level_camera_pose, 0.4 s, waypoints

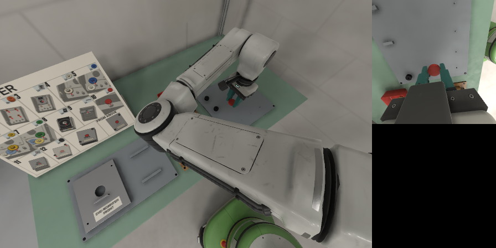R 201 471 338, 0 100 0, 56 0 -83, 30. Base. Head -34 64. Camera 542, 0 90 44, 100 0 0
R550618335500600500556500417030 B500500500 E500500

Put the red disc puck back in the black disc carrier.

R519615311500600500556500417025
